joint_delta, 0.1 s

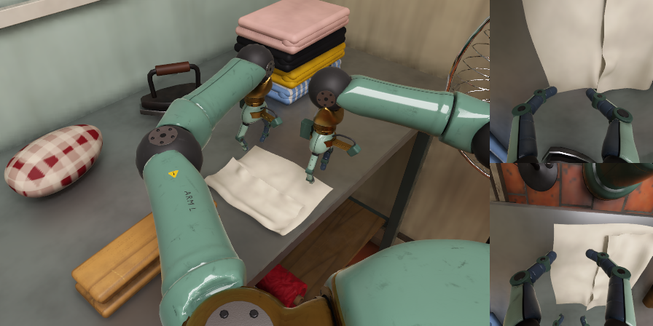R joints 105 12 -88 80 93 -94 -75, 459 25 45, 0 0 -100, -80 60 0, 31, tips 0 -22 97, 0 21 97. L joints 103 25 -86 60 88 -94 -17, 553 137 45, 3 0 -100, -61 79 -2, 31, tips 0 21 97, 0 -21 97. Torso joints 199. Camera -78 164 531, 76 -1 -65, -2 -100 -1

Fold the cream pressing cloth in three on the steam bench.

R500509499513497497564501t500500500i500501500 L501432500367499488518501t500500500i500500500
